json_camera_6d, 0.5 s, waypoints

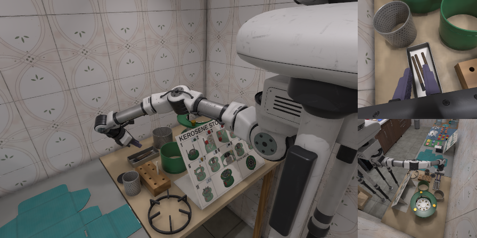R -208 127 1022, 52 47 71, 59 40 -70, 22. Base. Camera 671, -5 -89 -45
{"arm": {"position": [-0.208, 0.127, 1.022], "rotation": [0.614, -0.786, 0.068, 0.590, 0.401, -0.701], "gripper": 0.022}, "base": [0.000, 0.000, 0.000]}

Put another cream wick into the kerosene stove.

{"arm": {"position": [-0.158, 0.104, 0.926], "rotation": [0.895, -0.428, 0.124, 0.348, 0.498, -0.794], "gripper": 0.032}, "base": [0.000, 0.000, 0.000]}
